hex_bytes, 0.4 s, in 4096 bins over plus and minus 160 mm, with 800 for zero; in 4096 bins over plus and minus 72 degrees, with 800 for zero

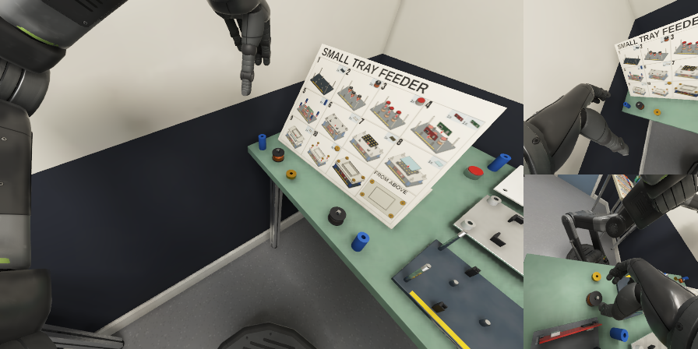R 501 379 -134, 0 100 0, -100 0 -2, 48, tips 15 16 124, 24 78 125, 6 79 125, -10 40 66, -21 39 59. L -16 164 384, 0 100 0, -24 0 -97, 96, tips 15 12 123, 21 -106 124, 4 -106 125, -13 -107 122, -28 -104 102. Base. Head 14 42. Camera 479, -2 75 66, 100 3 0

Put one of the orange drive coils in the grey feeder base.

7FC7FE80180080080080B8008008008008008008008008008008008008008008007FE7FF8018008008000008008008008008008008008008008008008008008008008167D6832800800
